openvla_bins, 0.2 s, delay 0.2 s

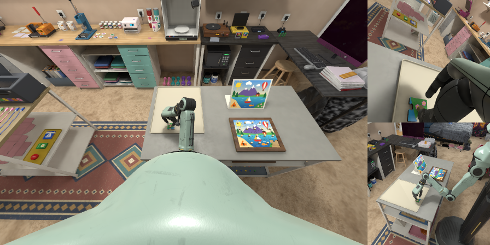R -94 2 847, 2 54 84, -90 -37 25, 14, tips 19 33 149, 20 80 150, 8 52 90, -13 48 80. Base. Head 0 57. Camera 774, -1 -54 -84

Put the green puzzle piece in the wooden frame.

128 132 135 128 127 127 31 128 128 128 128 128 128 128 128 128 128 128 128 128 128 128 128 128
